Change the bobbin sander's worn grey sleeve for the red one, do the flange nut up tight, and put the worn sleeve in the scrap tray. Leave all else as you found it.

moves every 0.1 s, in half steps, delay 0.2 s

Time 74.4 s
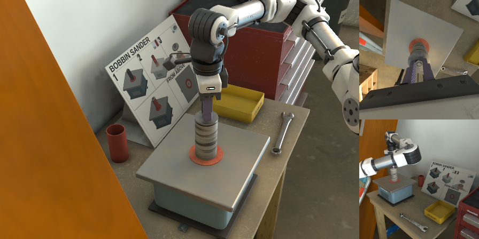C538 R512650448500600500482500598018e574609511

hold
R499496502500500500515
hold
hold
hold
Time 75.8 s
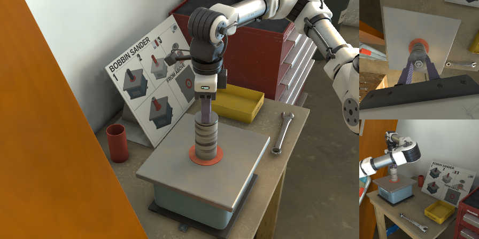C538 R512650448500600500521500598033e576603510

R500500500498612499500e499506502
R500500500500612500500e497502501
R500500500500612500500e497504501
R500498500500612500500e503494499
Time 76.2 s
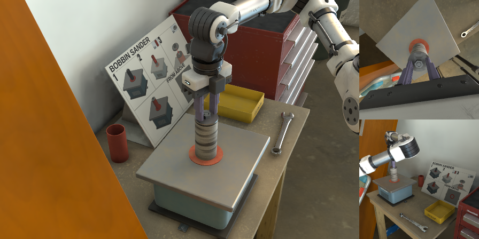C538 R512650448500600500585500553033e578599509

R500500500500612500500e503500499
R500500500500612500500e500504500
R498500499500612500500e500502500
R498500499500612500500e497506503
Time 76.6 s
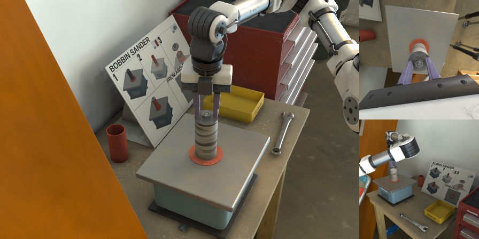C538 R512650448500600500597500475033e578599509

R500502500500612500500e502496501
R500500500500612500500e502500501
R502500501500612500500e502498501
R500502500500612500500e499506502
